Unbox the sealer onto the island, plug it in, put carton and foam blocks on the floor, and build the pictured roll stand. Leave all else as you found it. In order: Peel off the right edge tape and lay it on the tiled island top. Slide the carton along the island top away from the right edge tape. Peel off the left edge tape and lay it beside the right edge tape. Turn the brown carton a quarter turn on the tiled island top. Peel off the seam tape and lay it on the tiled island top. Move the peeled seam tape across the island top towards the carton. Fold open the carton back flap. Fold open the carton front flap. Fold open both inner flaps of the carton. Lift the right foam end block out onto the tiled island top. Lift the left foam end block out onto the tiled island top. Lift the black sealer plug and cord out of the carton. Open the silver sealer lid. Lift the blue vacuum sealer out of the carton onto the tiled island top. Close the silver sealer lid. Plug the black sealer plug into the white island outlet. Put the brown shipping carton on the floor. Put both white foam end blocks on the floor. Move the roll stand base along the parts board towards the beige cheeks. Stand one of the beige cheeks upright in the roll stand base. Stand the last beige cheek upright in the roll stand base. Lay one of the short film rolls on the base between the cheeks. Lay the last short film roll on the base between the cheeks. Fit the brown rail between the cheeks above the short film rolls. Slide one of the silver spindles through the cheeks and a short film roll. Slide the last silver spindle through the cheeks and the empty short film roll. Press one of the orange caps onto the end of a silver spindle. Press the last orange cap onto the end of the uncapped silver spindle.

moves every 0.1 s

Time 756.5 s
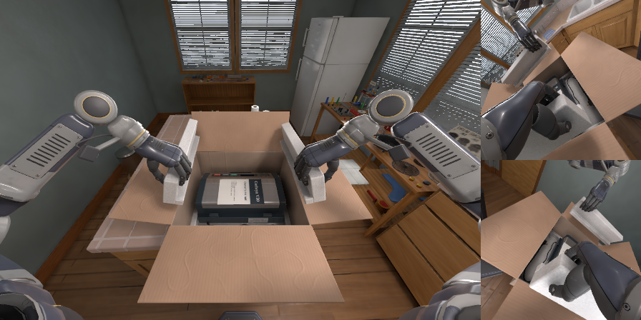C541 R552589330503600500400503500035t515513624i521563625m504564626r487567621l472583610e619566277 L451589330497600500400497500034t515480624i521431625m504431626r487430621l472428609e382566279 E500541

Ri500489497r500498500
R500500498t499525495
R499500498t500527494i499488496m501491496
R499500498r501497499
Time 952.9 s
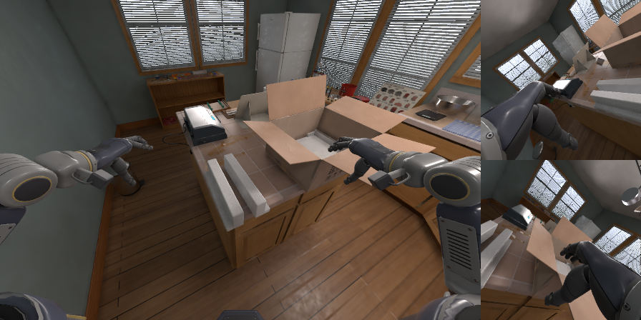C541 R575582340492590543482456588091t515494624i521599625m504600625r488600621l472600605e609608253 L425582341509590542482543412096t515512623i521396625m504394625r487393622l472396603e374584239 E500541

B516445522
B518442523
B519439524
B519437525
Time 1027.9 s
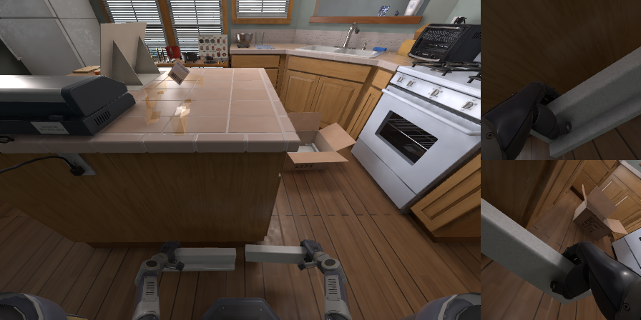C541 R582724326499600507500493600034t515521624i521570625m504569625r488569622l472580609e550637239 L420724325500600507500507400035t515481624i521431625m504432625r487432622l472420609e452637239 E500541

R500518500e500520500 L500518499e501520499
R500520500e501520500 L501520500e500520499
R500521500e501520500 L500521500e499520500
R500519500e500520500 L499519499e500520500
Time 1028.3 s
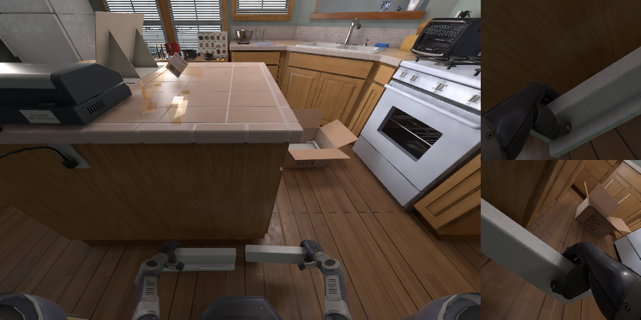C541 R582724326499600507500493600034t515521624i521570625m504569625r488569622l472580609e551637239 L419724325500600507501507400035t515481624i521431625m504432625r487432622l472420609e452637239 E500541

R500519500e500520500 L500519499e500520499
R501520499e500520500 L500520500e499520500
R500519499e499520500 L500519500e500520500
R499519500e500520500 L499520500e500520500
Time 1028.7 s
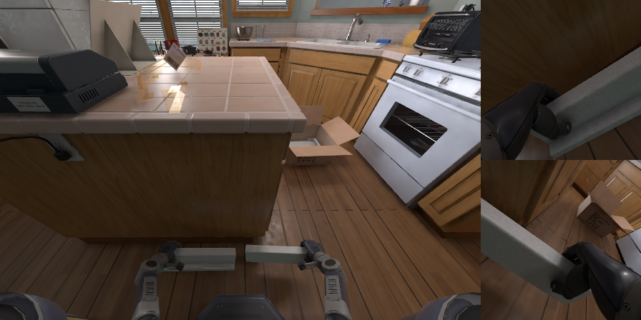C541 R582724326499600507500493600034t515521624i521570625m504569625r488569622l472580609e550637239 L419724325500600507501507400035t515481624i521431625m504432625r487432622l472420609e452637239 E500541

R500519500e500520500 L501520500e500520500
R501520500e501520500 L499519499e500520499
R500520500e501520500 L501519500e500520499
R500519500e500520499 L500519500e500520500
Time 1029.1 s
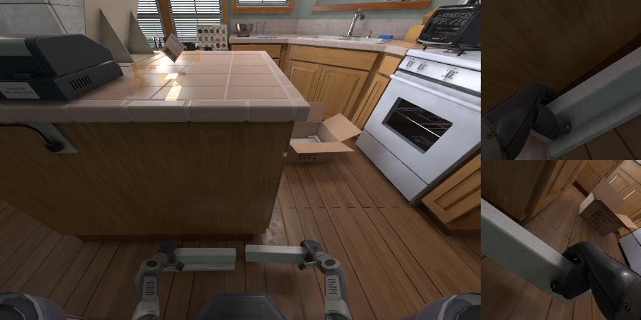C541 R582724326499600507500493600034t515521624i521570625m504569625r488569622l472580609e551637239 L420724325500600507500507400035t515481624i521431625m504432625r487432622l472420609e452637239 E500541

R500519500t502525493e499520499 L499519500e500520500
R500520499e500520500 L501520500t502475493l500501500e500520500
R500519499e500520500 L500519499e500520499
R500518500e499520499 L500518499e501520499
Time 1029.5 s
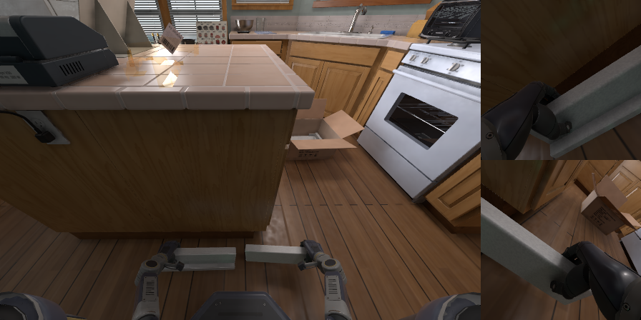C541 R582724326499600507500493600034t516521624i521570625m504569625r488569622l472580609e550638239 L419724325500600507501507400035t516481624i521431625m504432625r487432622l472421609e452638239 E500541

R500516500e497520499 L501516500e503520500
R499513500e495519499 L500513500e505519500
R499510500e497514500 L500510500e503514500
R500507500e499508500 L499507500e500508500
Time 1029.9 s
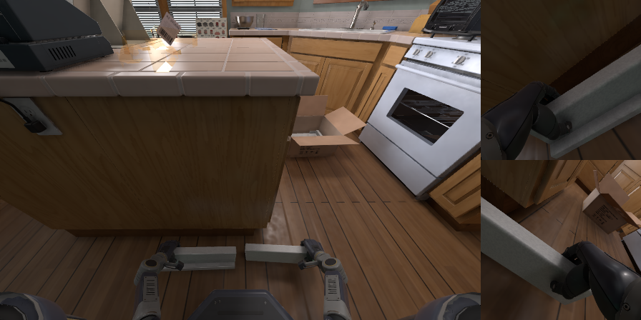C541 R582722326499600507500493600034t516521624i521570625m504569625r488569622l472580609e549637239 L419722325500600507500507400035t516481624i521431625m504432625r487432622l472421609e454637239 E500541

hold
L500501500
hold
hold
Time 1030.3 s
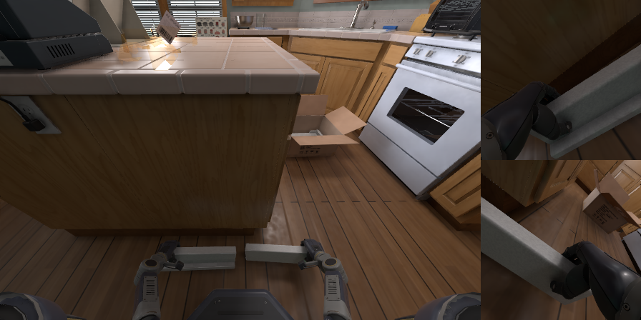C541 R582722326499600507500493600034t516521624i521570625m504569625r488569622l472580609e549637239 L419722325500600507501507400035t516481624i521431625m504432625r487432622l472421609e454637239 E500541

hold
R500505500 L500505500
R500511500 L499511500
R499514501 L499514500t500475494l500501500
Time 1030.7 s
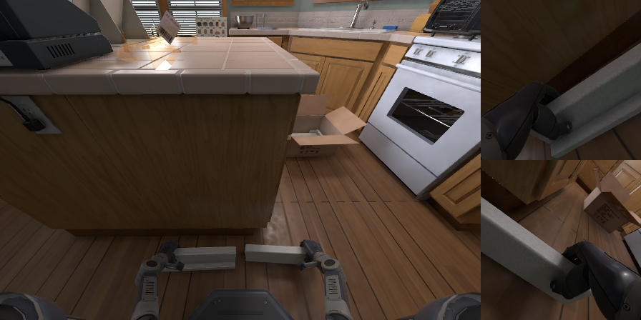C541 R582725326499600507500493600034t516521624i521570625m504569625r488569622l472580609e551637239 L419725325500600507501507400035t516481624i521431625m504432625r487432622l472421609e451637239 E500541

R500515501 L499515500
R500513500 L500513500
R500509500 L500510500
R500508500 L500509500
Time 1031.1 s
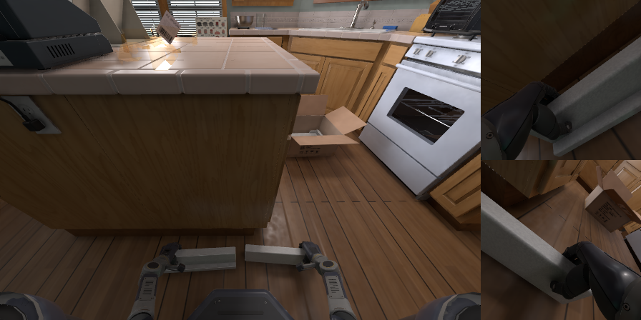C541 R582731326499600507500493600034t516521624i521570625m504569625r488569622l472580609e558637240 L419731326500600507501507400035t516481624i521431625m504432625r487432622l472422609e445637240 E500541

R500508499t501519496i499490498m501494499r500498499 L500508500t499481496i500509498m500505499l500501500
Rt500506499i500497499m500498499r500499500 Lt500493499i500503499m500502499r500501500
Rt500499500i500501500m500501500r500501500l500501500 L500501499t500501500i500499500m500499500r500499500l500499500
R500501500t500499500i500503500m500502500r500503500l500503500 Lt500502500i500498500m500498500r500498500l500497500
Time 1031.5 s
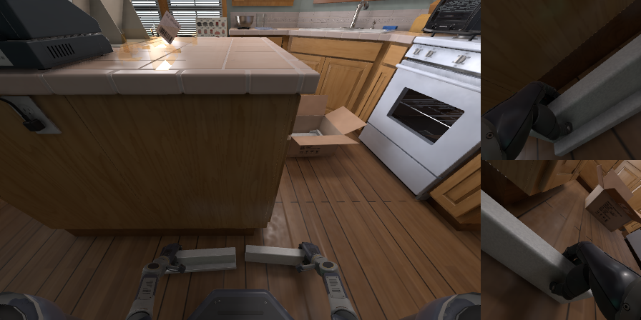C541 R582732326499600507500493600038t516517625i521571625m504570625r488570622l472580610e560637241 L419733325500600507500507400039t516484625i521430625m504430625r487431622l472422609e443637240 E500541

Rt500499500i500504500m500504500r500504500l500504500 Lt500502500i500497500m500497500r500497500l500495500
Rt500498500i500504500m500504500r500505500l500505500 Lt500502500i500496500m500496500r500496500l500495500
Rt499490500i500511500m500513500r500513500l500511498 Lt499509499i500487500m500487500r500486500l501492500
Rt499482499i500518500m500519500r500520500l500516495 Lt499518499i500480500m500480500r500480500l501487497
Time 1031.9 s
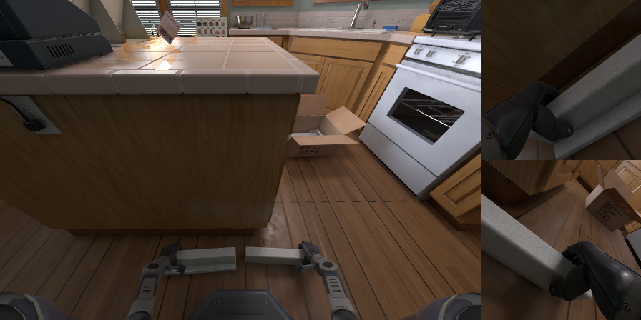C541 R582733326499600507500493600055t515511625i521581625m504581625r488581622l472591608e560637241 L419732325500600507501507400056t516491624i521420626m504420625r487420622l472412609e443637240 E500541

Rt499483500i500519500m500520500r500520500l500515494 Lt499518500i500480500m500479500r500479499l500486496
Rl500507497 Lt500511500m500487500l500491497
Rl500501500 Lt500502500l500498499
Rl500497502 Ll500501500
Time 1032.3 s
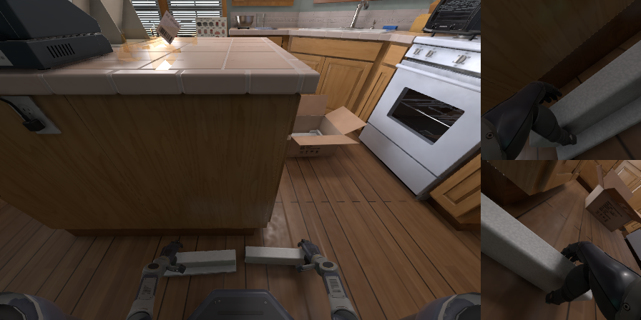C541 R582733326499600507500493600085t515497625i521596625m504597625r488597622l472600604e560637241 L419732325500600507501507400086t515504624i522404626m504403625r487403621l473404607e443637240 E500541

Rl500497502
Lt500499500
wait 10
R500500501
hold
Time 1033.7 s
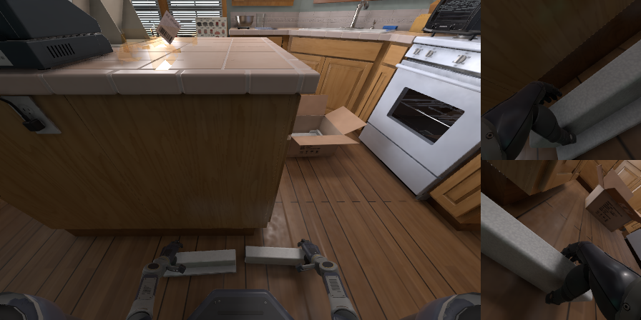C541 R582733327499600507500493600085t515497625i521596625m504597625r488597622l472598606e561637241 L419732325500600507501507400085t515503624i522404626m504403625r487403621l473406607e443637240 E500541

hold
hold
hold
Le504501501
hold
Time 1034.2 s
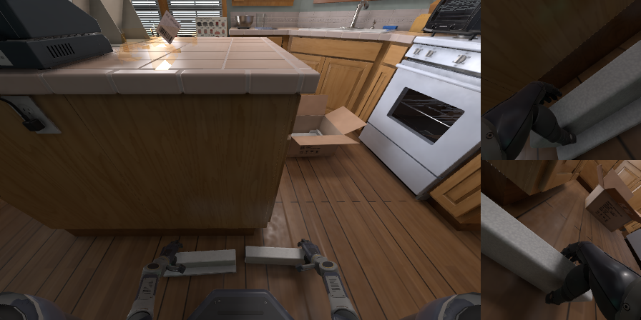C541 R582732327499600507500493600085t515497625i521596625m504597625r488597622l472598606e561637241 L419732325500600507501507400085t515503624i522404626m504403625r487403621l473406607e443637241 E500541

Le505500502
hold
hold
Le505500503
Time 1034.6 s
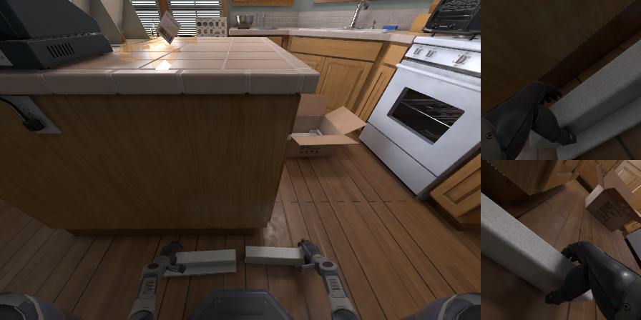C541 R582733327499600507500493600085t515497625i521596625m504597625r488597622l472598606e561637241 L419732325500600507501507400085t515503624i522404626m504403625r487403621l473406607e445637241 E500541

hold
hold
hold
Le505500502
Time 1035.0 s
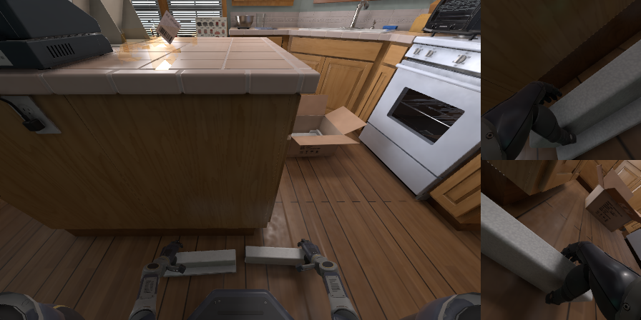C541 R582733327499600507500493600085t515497625i521596625m504597625r488597622l472598606e561637241 L419732325500600507501507400085t515503624i521404626m504403625r487403621l473406607e446637242 E500541

hold
hold
hold
R500497500 L499497500e505500502
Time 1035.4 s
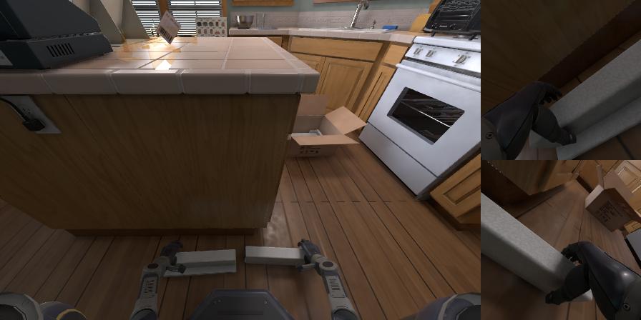C541 R582732327499600507500493600085t515497625i521596625m504597625r488597622l472598606e560637241 L419732325500600507501507400085t515503624i521404626m504403625r487403621l473406607e447637242 E500541

R499487500 L499487500
R499474500 L501474499
R499460500 L500460499501500501500
R498451498501500500500 L502451498
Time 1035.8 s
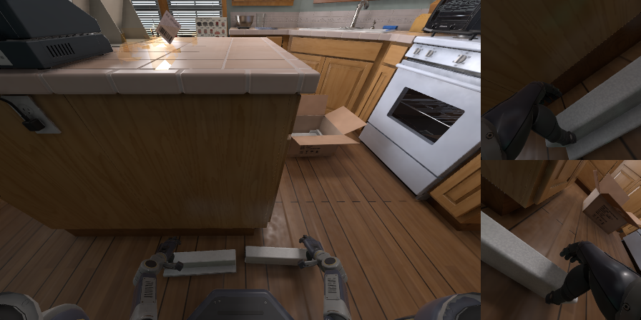C541 R581718327499600508500492600085t515497625i521596625m504597625r488597622l472598606e549637239 L419718325499600508500508400085t515503624i521404626m504403625r487403621l473406607e451637237 E500541

R495448494503500499500 L506448495503500500500
R491448491504500499500 L509448492504500499500
R489448489505500500500 L510448491505500499500
R488449489505500500500 L510448491506500500500
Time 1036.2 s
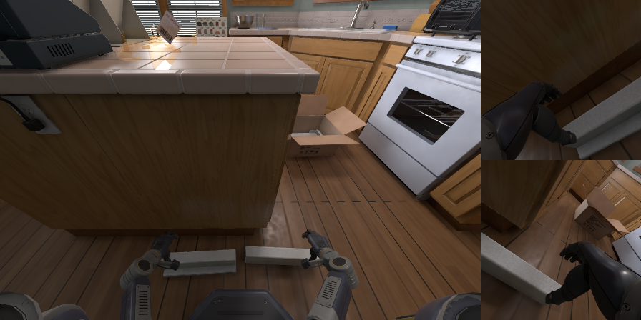C541 R578695323500599514501486599085t515497625i521597625m504597625r488597622l472598606e528633239 L423695322500599514501514401085t515503624i521404626m504403625r487403621l473406607e456634224 E500541

R488449490505500500500e468486498 L511449491506501500500
R488448490506499500500e471486498 L511449491505501500500
R488448490506499500500e475487496 L511448491505500500500
R487448490505500501500e478487495 L511448491506500499500
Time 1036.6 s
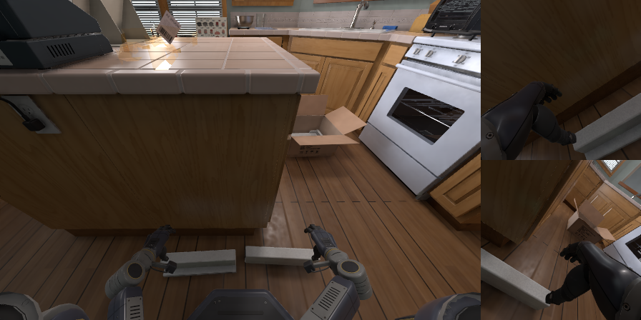C541 R572672318501597523500477597085t515497625i521597625m504597625r488597622l472598606e514627237 L428672318499597522500522403085t515503624i521404626m504403625r487403621l473406607e461630214 E500541

R487448490505500501500e481487495 L511449491506501499500
R488449490506499500500e483487494 L511449490505501500500
R488449491506500500500e485488494 L511449490505500500500
R489451491505500500500e488490495 L510451491505500500500e498493487
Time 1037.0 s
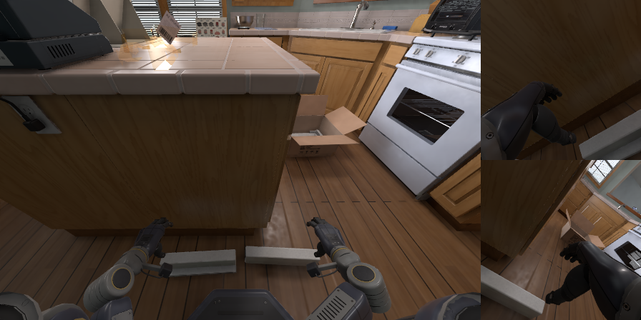C541 R568652315501595530501470595085t515497625i521597625m504597625r488597622l472598606e506621235 L432652315499596530500530404085t515503624i521404626m504403625r487403621l473406607e464626208 E500541

R491459492504500500500e492493496 L508459493505501500500e495495490
R493470494503500500500e495495498 L507470495504501500500
R496484497 L504484497
R499495499
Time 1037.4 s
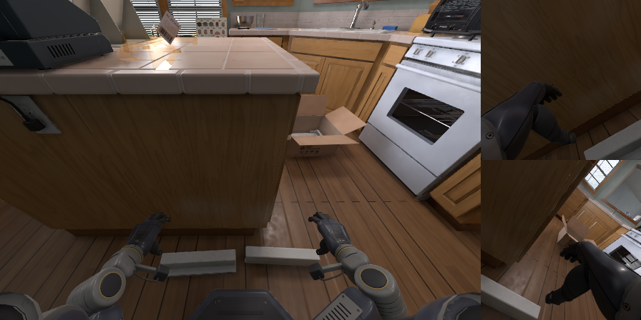C541 R564638312501594534501466594085t515497625i521597625m504597625r488597622l472598606e503618234 L435638313499594535499535406085t515503624i521404626m504403625r487403621l473406607e463625205 E500541

L500499500
hold
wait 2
R500499500 L500499500
R500497500e500497500 L500497500e500497500
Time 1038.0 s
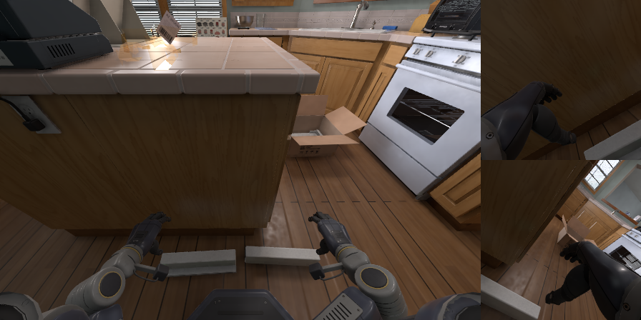C541 R564638312501594534501466594085t515497625i521597625m504597625r488597622l472598606e504618234 L435638313500594535499535406085t515503624i521404626m504403625r487403621l473406607e463625205 E500541

R500493499501500500500e500493500 L500493500e500493499
R500490499e499489500 L500490500e500489499
R500488500e500487500 L500488499e500487499
R500485500e501485501 L500485499e501484499
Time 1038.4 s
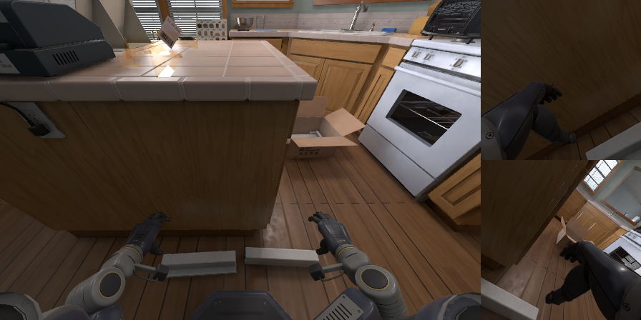C541 R564638312501594535501465594085t515497625i521597625m504597625r488597622l472598606e503619234 L435638312500594535499535406085t515503624i521404626m504403625r487403621l473406607e463626205 E500541

R500482500e501483501 L501481500e500482500
R501479499e502482500 L501478500e500481501
R501476499e503482500 L500476500e499482502
R500476500e502482501 L500476500e499482502
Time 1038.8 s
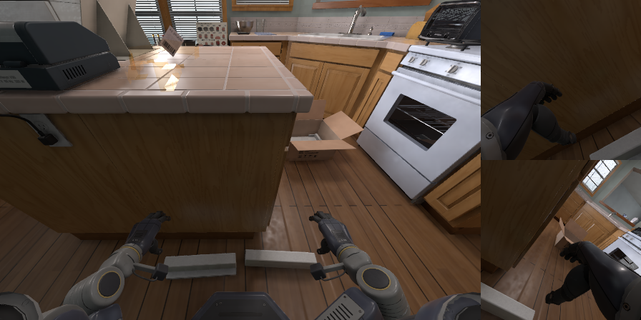C541 R565637312501594535501465594085t515497625i521597625m504597625r488597622l472598606e504620234 L435636313500594535499535406085t515503624i521404626m504403625r487403621l473406607e463626206 E500541

R499479500e500481501 L500480500e500481501
R500482500e500481500 L500482499e501480500
R500482499e500481500 L500481499e500480499
R500481499e500481500 L500480500e500481500
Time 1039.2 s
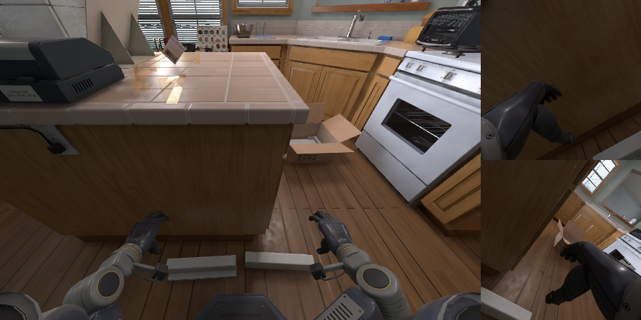C541 R564637312501594534501466594085t515497625i521597625m504597625r488597622l472598606e504619234 L435636313500594535499535406085t515503624i521404626m504403625r487403621l473406607e463625206 E500541

R500480500e501481501 L500480500e500481500
R500481500e500481501 L500481500e500480499
R500480499e500481500 L500481499e500480499
R500481499e501481500 L500481499e501480500
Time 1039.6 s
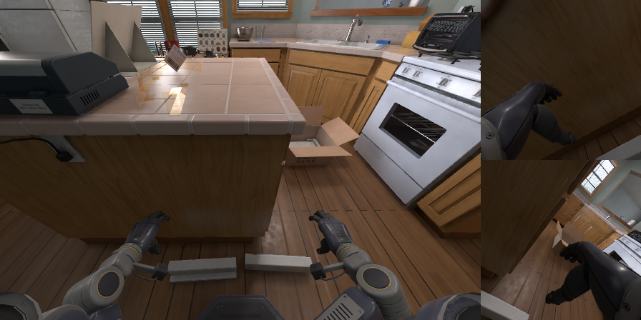C541 R564636312501594535501465594085t515497625i521597625m504597625r488597622l472598606e504620234 L435636313500594535499535406085t515503624i521404626m504403625r487403621l473406607e463626206 E500541

R500481500e500481500 L501481500e501480500
R500480500e501481501 L501480500e500480500
R500480499e501481501 L500480499e500480500
R500481499e501481500 L500480499e500481500
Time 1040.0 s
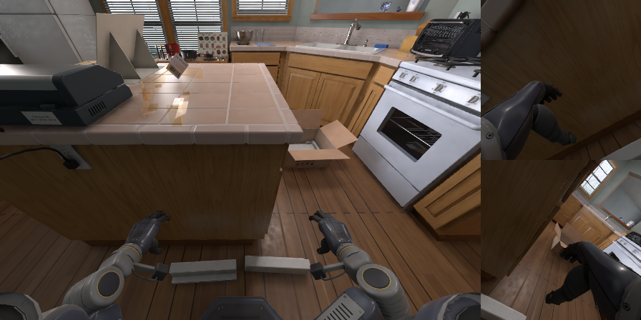C541 R564636312501594534500466594085t515497625i521597625m504597625r488597622l472598606e504620234 L435636312500594535499535406085t515503624i521404626m504403625r487403621l473406607e463626206 E500541

R500481500e501482500 L500480500e500481500
R500481500e501481501 L500480500e500481500
R500481499e500481501 L500481500e500480500
R500481499e500481501 L500481500e500480500
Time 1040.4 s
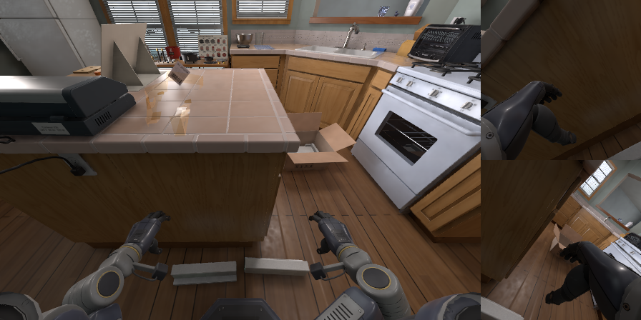C541 R564636312501594534500466594085t515497625i521597625m504597625r488597622l472598606e504620234 L435636313500594535499535406085t515503624i521404626m504403625r487403621l473406607e463626206 E500541

R500480500e501481501 L500481499e500480500
R500480500e501481500 L500481499e500480499
R501481499e501481500 L500480500e500480499
R501481499e500480500 L501480500e500480500
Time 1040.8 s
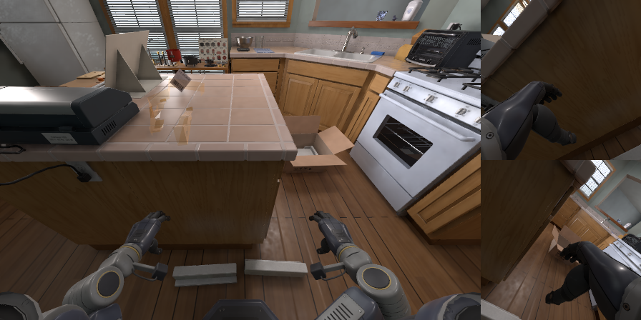C541 R564636312501594535501465594085t515497625i521597625m504597625r488597622l472598606e504619234 L435636313500594535499535406085t515503624i521404626m504403625r487403621l473406607e463625206 E500541

R500481500e500480501 L501481499e501480499
R500481500e500480501 L500482499e501480499
R500480499e500481500 L500480500e500480500
R500480499e500480500 L500480500e500480500
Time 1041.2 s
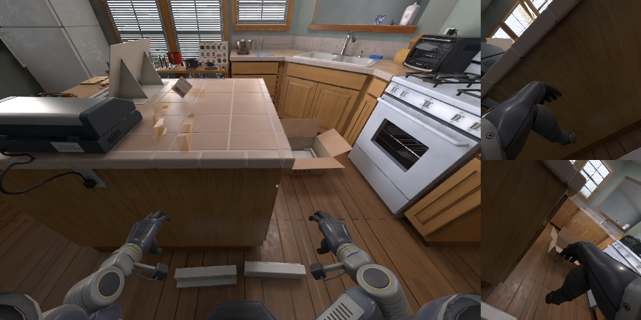C541 R564637312501594535501465594085t515497625i521597625m504597625r488597622l472598606e504619234 L435637313500594535499535406085t515503624i521404626m504403625r487403621l473406607e463625206 E500541

R500480499e500480500 L500479499e500480500
R500480500e501481500 L500479499e500480500
R500479500e501481500 L500479500e500480500
R500480499e500480501 L500480500e500480500
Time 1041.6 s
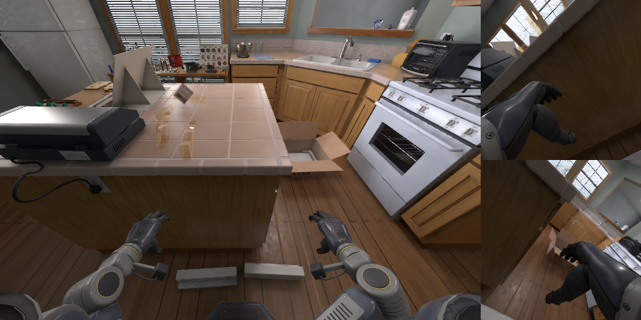C541 R564636312501594535501465594085t515497625i521597625m504597625r488597622l472598606e504619234 L435636313500594535499535406085t515503624i521404626m504403625r487403621l473406607e463625206 E500541

R500481499e500480501 L501481499e500480499
R500481499e500481500 L501481499e500480499
R500481500e501481500 L500480500e500481500
R500481500e501481500 L500480500e500480500
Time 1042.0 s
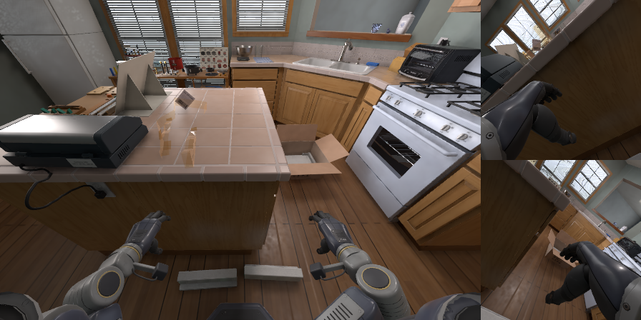C541 R564637312501594535501465594085t515497625i521597625m504597625r488597622l472598606e504620234 L435636313500594535499535406085t515503624i521404626m504403625r487403621l473406607e463626206 E500541

R500480499e501481501 L500480499e500480500
R500480499e500481501 L500481499e500480500
R500481499e500481501 L500481499e500480500
R500481500e500481500 L500481500e500480500
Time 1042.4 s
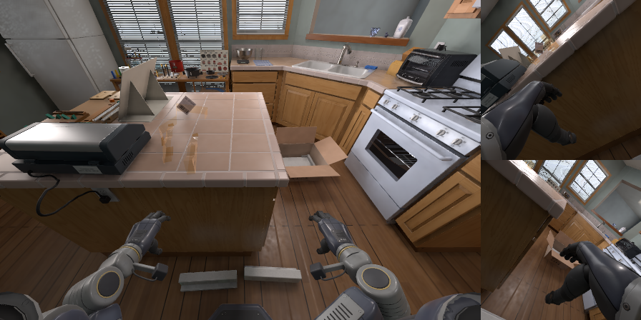C541 R564637312501594534501465594085t515497625i521597625m504597625r488597622l472598606e504620234 L435636313500594535499535406085t515503624i521404626m504403625r487403621l473406607e463626206 E500541

R501483500e500480500 L500483500e501479499
R501486499e498478500 L501486499e501478497
R500489499e498483500 L501489499e501483497
R500492499e500491500 L500491500e500491499
